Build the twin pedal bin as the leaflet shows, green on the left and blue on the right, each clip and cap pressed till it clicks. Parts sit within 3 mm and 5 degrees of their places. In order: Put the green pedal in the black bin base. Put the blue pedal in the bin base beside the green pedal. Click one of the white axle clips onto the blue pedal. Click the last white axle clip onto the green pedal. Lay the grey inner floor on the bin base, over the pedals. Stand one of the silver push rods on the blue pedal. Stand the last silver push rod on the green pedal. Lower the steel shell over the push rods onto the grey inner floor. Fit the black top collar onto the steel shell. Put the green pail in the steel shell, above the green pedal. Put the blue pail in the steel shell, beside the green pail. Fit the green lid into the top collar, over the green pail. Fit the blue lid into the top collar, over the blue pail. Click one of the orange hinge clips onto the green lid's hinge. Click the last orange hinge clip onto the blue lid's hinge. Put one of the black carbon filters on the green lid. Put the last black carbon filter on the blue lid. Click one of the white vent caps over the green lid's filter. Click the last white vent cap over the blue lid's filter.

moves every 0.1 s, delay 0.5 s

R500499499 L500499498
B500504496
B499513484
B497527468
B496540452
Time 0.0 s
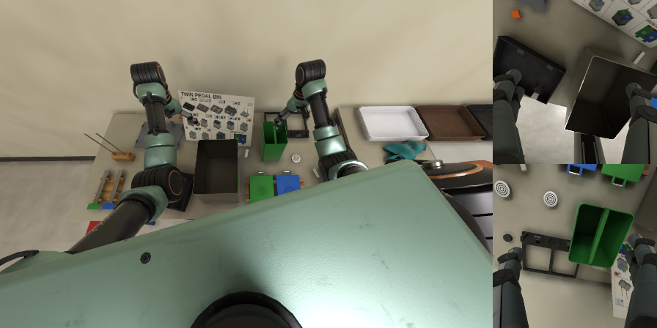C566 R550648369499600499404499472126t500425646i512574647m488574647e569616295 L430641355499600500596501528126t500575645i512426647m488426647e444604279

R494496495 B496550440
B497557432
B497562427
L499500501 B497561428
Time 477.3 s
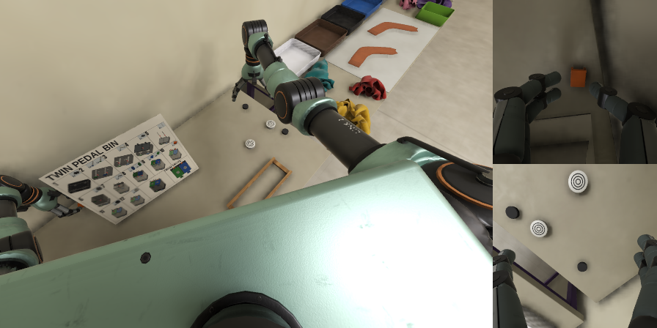C566 R507637394499599487400498492126t500416640i512582642m488583641e532576325 L316679282499600501452499588035t500527645i512475647m488475647e379596237

hold
hold
hold
L501500500
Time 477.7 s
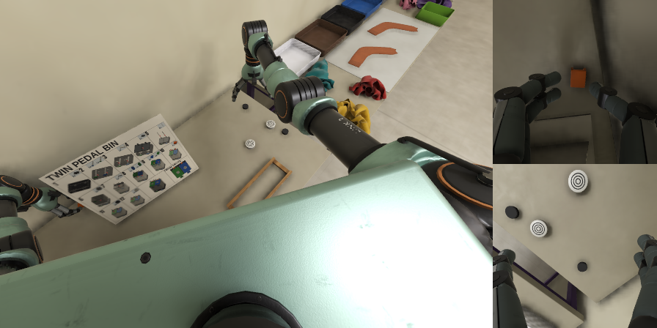C566 R506637394499599487400498492126t500416640i512582642m488583641e532576325 L316680282499600501452499588035t500527645i512475647m488475647e379596237

L501502500
L501503501500499500500
L501503501
L502498499500500500500
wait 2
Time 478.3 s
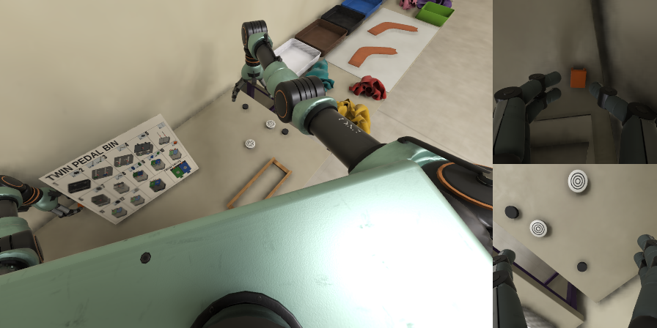C566 R506637394499599487400498492126t500416640i512582642m488583641e532576325 L316680282499600501452499588035t500527645i512475647m488475647e379596238

hold
hold
hold
L501498499
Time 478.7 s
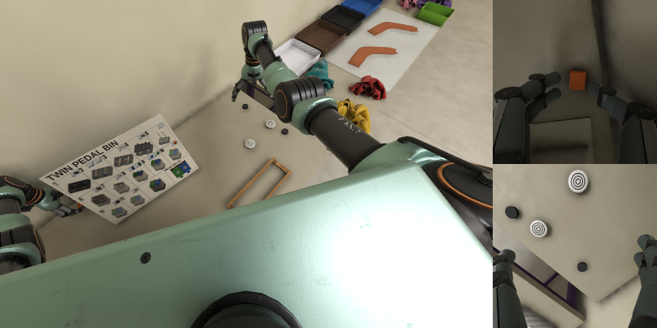C566 R506637394499599487400498492126t500416640i512582642m488583641e532576325 L316681283499600502452498588034t500526645i512475647m488475647e379595240

Lt500500501
L502499499
L502500499
L503502499
L502503499
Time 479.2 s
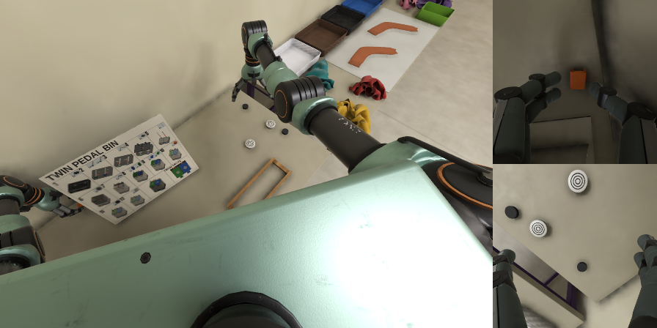C566 R506637394499599487400498492126t500416640i512582642m488583641e532576325 L316681283500600501452499588034t500526645i512475647m488475647e379595239

L503503498t500500499
L502502499
L502503498
L502503499
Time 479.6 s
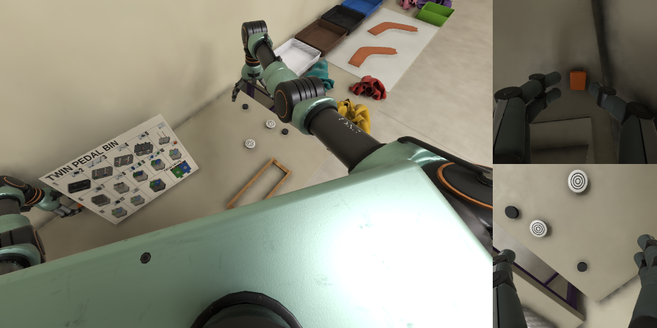C566 R506637394499599487400498492126t500416640i512582642m488583641e532576325 L316682283500600501452499588034t500526646i512475647m488475647e379595240

L502502499
L502501499
hold
L502498499
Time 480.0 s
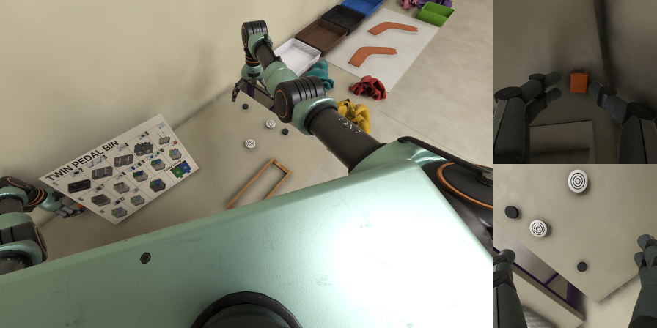C566 R506637394499599487400498492126t500416640i512582642m488583641e532576325 L316684282500600501452499588034t500526645i512475647m488475647e380595241

hold
hold
hold
L502499499
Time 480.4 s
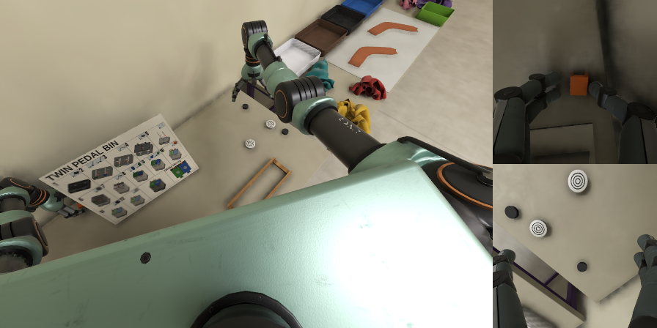C566 R506637394499599487400498492126t500416640i512582642m488583641e532576325 L316685282500600501452499588034t500526645i512475647m488475647e380594244

hold
L502500499
L502500499
L503500499
L503500500
hold
L502498499
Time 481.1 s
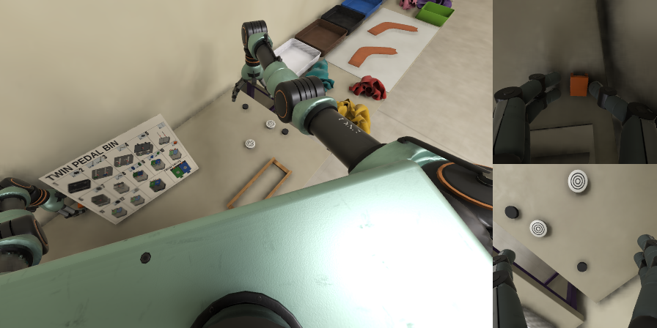C566 R506637394499599487400498492126t500416640i512582642m488583641e532576325 L316685282500600501452499588034t500526645i512475647m488475647e380593245

hold
hold
hold
hold
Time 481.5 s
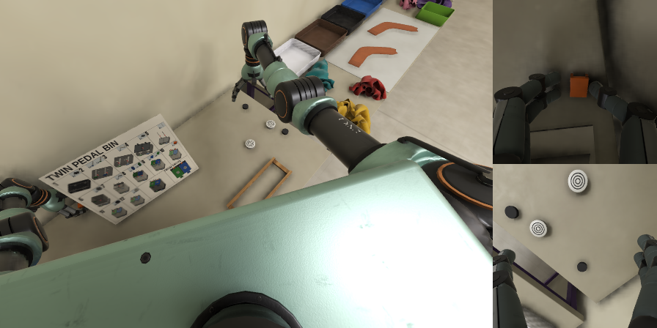C566 R506637394499599487400498492126t500416640i512582642m488583641e532576325 L316686283500600501452499588035t500526645i512475647m488475647e380592247

Lt500500501
Li500501500m500501500
Lt500495500i500505500m500505500
Lt500494500
Lt500494500i500505500m500505500
Lt500494500i500505500m500505500
Lt500494500i500505500m500505500
Lt500494500i500505500m500505500
Lt500496498i500503499m500503499
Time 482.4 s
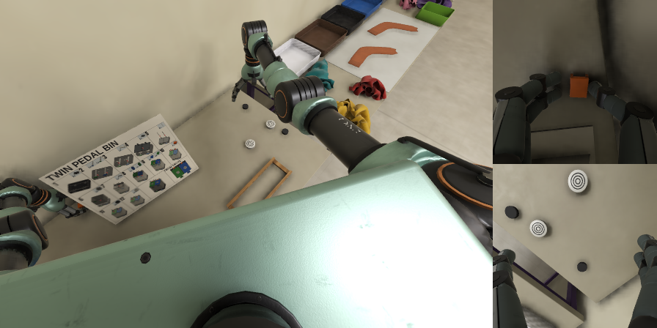C566 R506637394499599487400498492126t500416640i512582642m488583641e532576325 L316686282500600501452499588028t500523646i512478647m488478647e380592247

Lt500490495i500507497m500508497
Lt500484492i500512495m500512495
Lt500483492i500513495m500513495
Li500513495m500513495
Lt500484493
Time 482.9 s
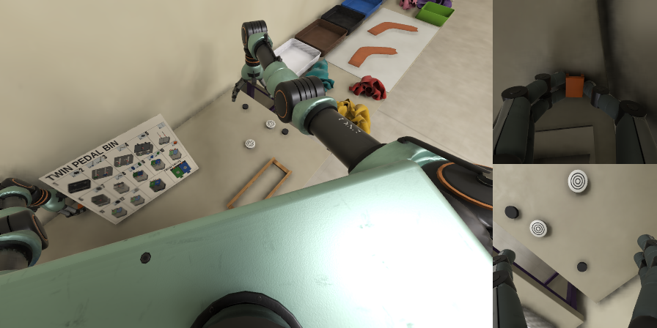C566 R506637394499599487400498492126t500416640i512582642m488583641e532576325 L316686283500600501452499588019t500518647i512482647m488482647e380592247

hold
hold
hold
hold
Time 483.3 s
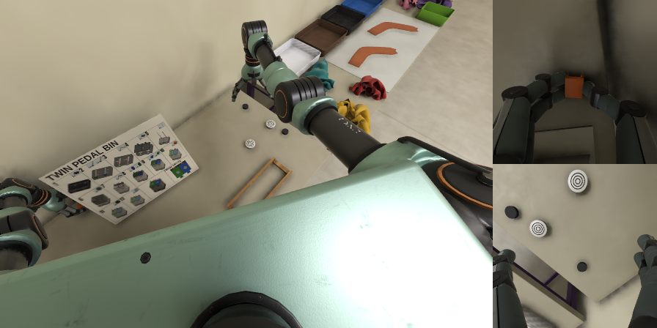C566 R506637394499599487400498492126t500416640i512582642m488583641e532576325 L316686283500600501452499588017t500516645i512482646m488482647e380592247

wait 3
L503497498
hold
hold
L502497500
L502494499
L503490498
L503487496
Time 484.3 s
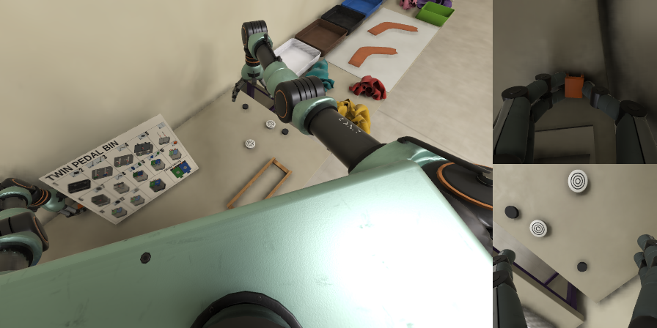C566 R506637394499599487400498492126t500416640i512582642m488583641e532576325 L316686282500600501452499588017t500516645i512482646m488482646e380593246

L503486495
L504484494
L505485494
L503489496
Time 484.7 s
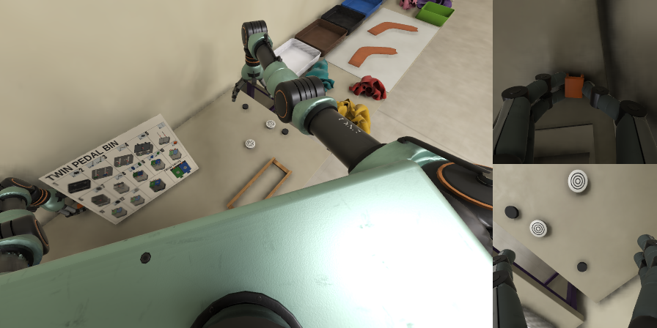C566 R506637394499599487400498492126t500416640i512582642m488583641e532576325 L316685282500600501452499588017t500516645i512482646m488482646e380594244

hold
hold
hold
hold
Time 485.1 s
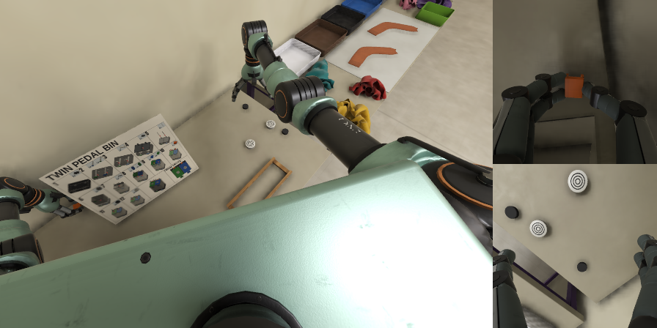C566 R506637394499599487400498492126t500416640i512582642m488583641e532576325 L317680281499600501452499588017t500516645i512482646m488482646e379597236

hold
hold
L501499499
Lt500485494i500514495m500514495
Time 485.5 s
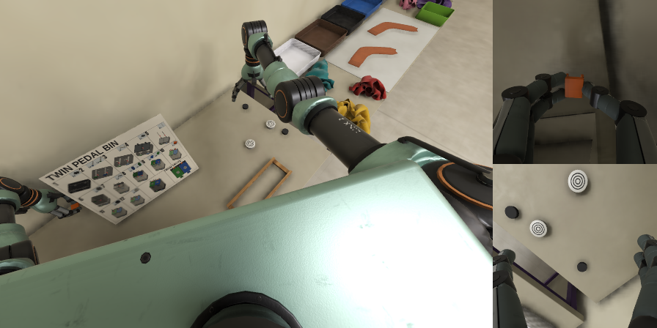C566 R506637394499599487400498492126t500416640i512582642m488583641e532576325 L317679280500600501452499588017t500516645i512482646m488482646e379597232

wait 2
R502497498 L501496499
R502493498e500491501 L501492499e500494503
R502487498e500484501 L501486499e500487503
R502480498e500478501 L502480499e501481503
R502476497e500476501 L502475498e500479501
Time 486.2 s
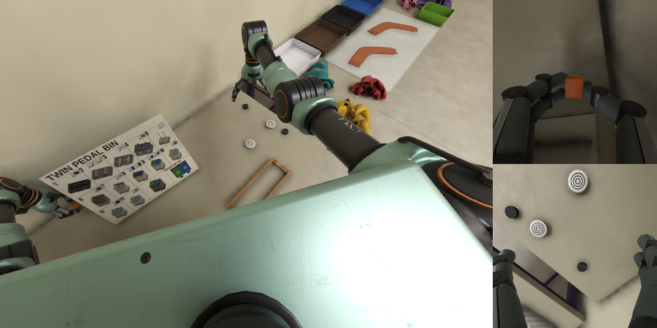C566 R506637394499599487400498492126t500416640i512582642m488583641e532576325 L317679280500600501452499588017t500517645i512482646m488483646e379597233

R502472497e499475501 L502471498e499477499
R501473497e499475501 L502472499e499477501
R501475498e499474501 L502474499e500477503
R502478498e500474501 L502478499e501478505
